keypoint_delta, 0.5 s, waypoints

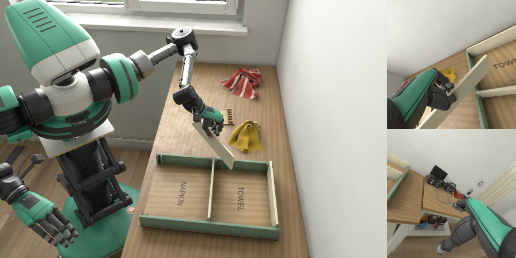R -354 772 467, 33 92 -20, 78 -39 -48, 96, tips 15 -12 123, 21 106 124, 4 106 125, -13 107 122, -28 104 102. L 77 826 911, 1 100 0, -97 1 -25, 1, tips 16 -38 123, 20 -56 126, 4 -52 124, -13 -48 121, -28 -51 109. Base. Camera 975, 0 66 75, 100 0 0

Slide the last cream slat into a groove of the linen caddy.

R500501500500500500500500500t500500500i500500500m500500500r500500500l500500500 L433498428505501499498501488t502465481i499527486m501510495r502504498l500499500 B500500500
